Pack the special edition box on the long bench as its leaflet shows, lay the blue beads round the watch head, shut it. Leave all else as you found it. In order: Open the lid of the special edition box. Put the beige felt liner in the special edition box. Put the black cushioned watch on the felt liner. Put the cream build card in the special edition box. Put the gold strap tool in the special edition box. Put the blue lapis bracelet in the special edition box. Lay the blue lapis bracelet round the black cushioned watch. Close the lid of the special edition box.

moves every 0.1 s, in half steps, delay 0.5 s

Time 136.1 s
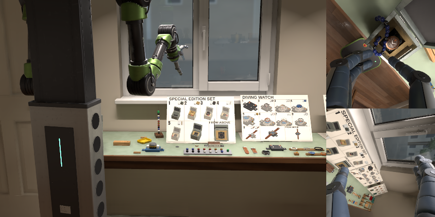C513 R526543716542536583516407532126t500425646i512574647m488574647e475561616 L391634712500600499574501567030t500524645i512477646m488477646e360560616

hold
hold
hold
hold
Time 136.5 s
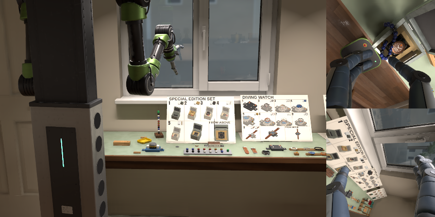C513 R520543721538536585515407533126t500425646i512574647m488574647e475561618 L386634710500600500571500571030t500524645i512477646m488477646e360559615

L503514497t500497500i500503500m500503500
L507528495t500495500i500505500m500505500
L509536495
L507536495t500497499i500502499
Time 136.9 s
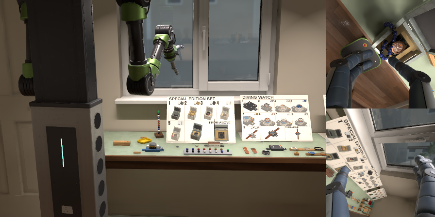C513 R520543721538536585515407533126t500425646i512574647m488574647e475561618 L386634710500600500571501570030t500524645i512477646m488477646e360560615

L505532496t500499500i500501500
L503528497i500501500
L501522497
L499520498
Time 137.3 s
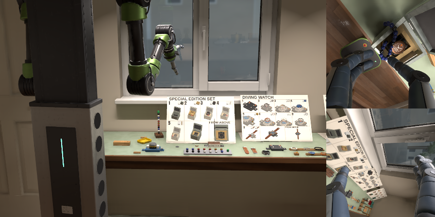C513 R520543721538536585515407533126t500425646i512574647m488574647e475561618 L387636710500600499571501570025t500522645i512479646m488479647e360560615

hold
L497506499
hold
Lt500495500i500504500m500505500
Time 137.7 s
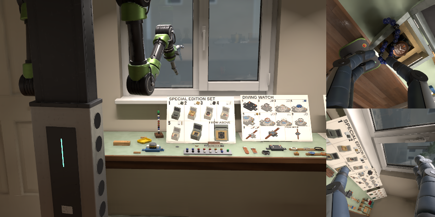C513 R520543721538536585515407533126t500425646i512574647m488574647e475561618 L388641710500600499571501570020t500519645i512481646m488482646e360560617

hold
Lt500495500m500505500
Lt500495500i500504501m500505500
Lm500504500
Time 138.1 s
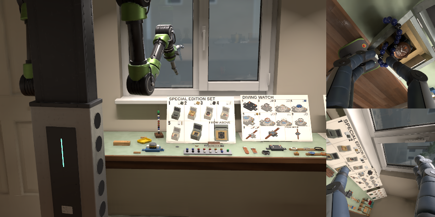C513 R520543721538536585515407533126t500425646i512574647m488574647e475561618 L388644710500600500571501570020t500519645i512482646m488482646e360560617

Li500504500
Li500501500m500501500
Lt500496498i500502499m500503499
hold
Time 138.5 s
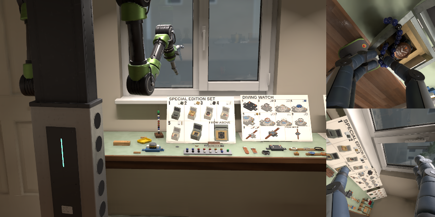C513 R520543721538536585515407533126t500425646i512574647m488574647e475561618 L388644710499600500571501571011t500514645i512485646m488487647e360560617

Lt500496498i500503499m500504498
Lt500497499
Lm500504498
hold
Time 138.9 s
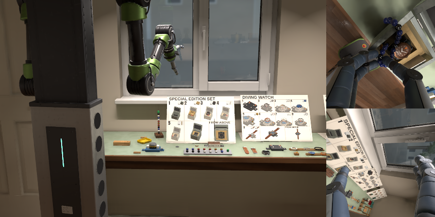C513 R520543721538536585515407533126t500425646i512574647m488574647e475561618 L388644710499600500571501571006t500512646i512487646m488489647e360560617

Lm500504499
hold
hold
L499496498
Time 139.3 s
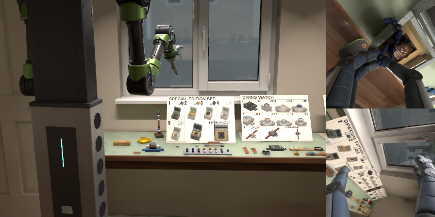C513 R520543721538536585515407533126t500425646i512574647m488574647e475561618 L388644710499600499571501570004t500510645i512487646m488489646e360560617

L499490498
L500484500
L500480500
L499482498
